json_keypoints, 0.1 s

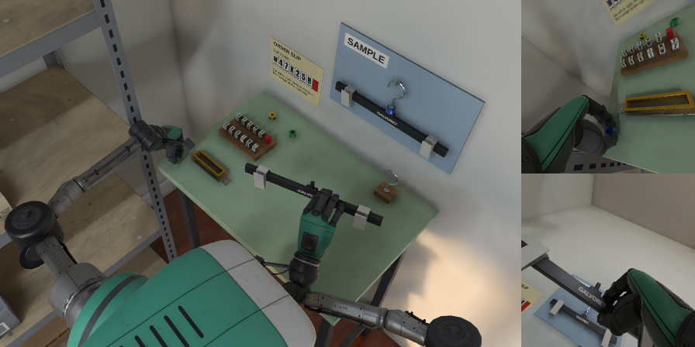R 536 19 199, 100 6 -7, 6 8 99, 18, tips 14 21 124, 20 54 126, 4 54 126, -12 54 123, -28 50 109. L 581 479 26, 0 0 -100, -96 -28 0, 11, tips 16 -32 124, 24 -56 125, 6 -60 126, -10 -41 57, -22 -41 51. Base. Camera -115 -176 1144, 54 29 -79, 48 -88 0
{"right": {"points": [416.7, 11.8, 206.8, 535.0, 17.1, 179.6, 537.5, 20.1, 217.6], "thumb": [13.8, 21.2, 124.4], "index": [19.6, 54.4, 126.4], "middle": [4.4, 54.4, 125.7], "ring": [-12.4, 53.7, 122.6], "little": [-27.6, 50.4, 108.6]}, "left": {"points": [581.0, 479.0, 145.8, 566.4, 474.9, 25.8, 596.0, 483.4, 25.8], "thumb": [16.1, -31.9, 124.2], "index": [23.6, -55.7, 124.9], "middle": [6.1, -59.9, 125.8], "ring": [-10.0, -41.5, 56.6], "little": [-21.6, -41.5, 50.9]}, "base": [0.0, 0.0, 0.000]}

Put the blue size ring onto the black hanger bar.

{"right": {"points": [416.0, -10.7, 203.7, 535.5, -4.3, 189.1, 535.9, -1.9, 212.5], "thumb": [16.0, 51.3, 115.5], "index": [19.6, 37.4, 119.4], "middle": [4.4, 48.1, 122.6], "ring": [-11.6, 49.8, 120.7], "little": [-28.0, 50.7, 108.7]}, "left": {"points": [580.9, 469.5, 184.4, 571.4, 466.8, 64.4, 590.7, 472.3, 64.4], "thumb": [15.2, -43.3, 120.6], "index": [23.0, -53.7, 124.2], "middle": [6.0, -50.9, 121.8], "ring": [-10.5, -43.0, 55.6], "little": [-21.2, -41.1, 51.2]}, "base": [0.1, 0.0, 0.000]}
